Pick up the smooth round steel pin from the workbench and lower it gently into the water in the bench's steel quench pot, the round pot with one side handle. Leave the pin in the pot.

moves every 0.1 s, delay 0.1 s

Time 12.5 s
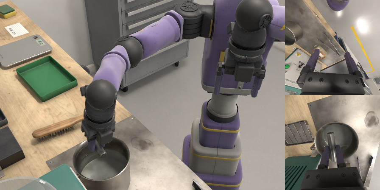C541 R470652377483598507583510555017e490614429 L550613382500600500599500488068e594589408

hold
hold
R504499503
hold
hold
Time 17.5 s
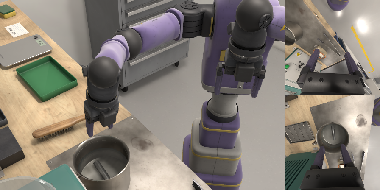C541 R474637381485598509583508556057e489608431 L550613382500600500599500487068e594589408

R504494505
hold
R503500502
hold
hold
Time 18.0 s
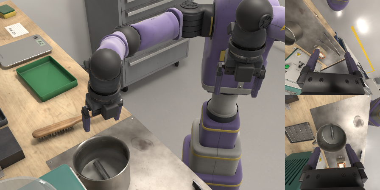C541 R474636382485598509583508556068e488607431 L550613381500600500599500488068e594589408

hold
hold
hold
R502500501
hold
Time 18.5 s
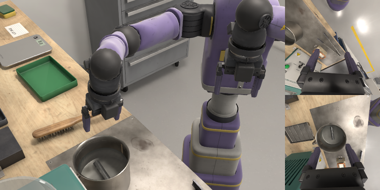C541 R474636382485598509583508556068e489607431 L550613382500600500599500488068e594589408

hold
hold
hold
hold
hold
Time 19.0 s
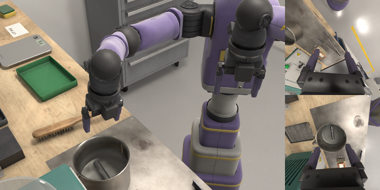C541 R474636382485598509583508556068e489607431 L550613382500600500599500488068e594589408

hold
hold
hold
hold
hold
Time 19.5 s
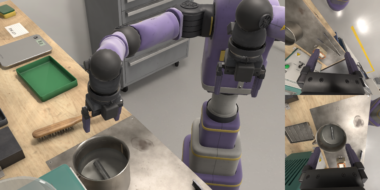C541 R474636382485598509583508556068e489607431 L550613382500600500599500488068e594589408

hold
hold
hold
hold
hold
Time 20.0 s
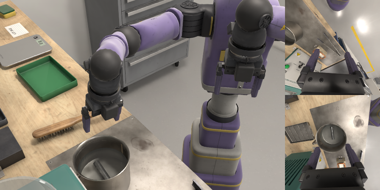C541 R474636382485598509583508556068e489607431 L550613382500600500599500488068e594589408

done
